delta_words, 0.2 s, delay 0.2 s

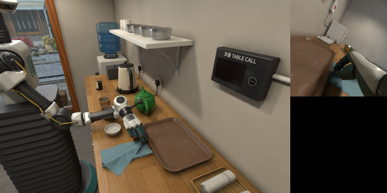R -18 525 570, 35 85 -39, 33 -50 -80, 0, tips 15 40 125, 24 51 126, 7 52 126, -10 43 56, -22 41 51. Camera 555, -1 46 89, 100 1 0

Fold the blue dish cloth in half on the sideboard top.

R away 5 tipaway 0t502521492i497491496m499489495r501500500l500500500
